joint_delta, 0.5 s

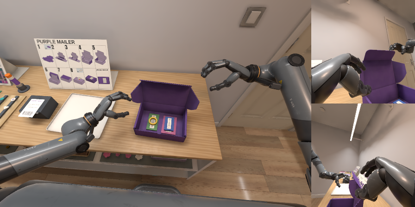R joints 18 47 -1 97 132 -77 -37, 507 -171 1121, -26 79 -55, 44 61 66, 47, tips 16 15 123, 26 78 125, 6 79 124, -15 79 121. L joints -13 74 -36 128 58 26 21, 450 159 998, 38 -79 -48, -72 8 -69, 47, tips 17 -15 123, 26 -79 125, 6 -79 125, -15 -79 121. Torso joints 733. Base. Camera 123 6 1478, 59 5 -81, 8 -100 0

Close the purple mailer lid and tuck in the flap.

R470487489450518518569499t500500500i500499500m500500500r500500500 L731583288364332615886501t500501500i500500500m500500500r500500500 B500500500
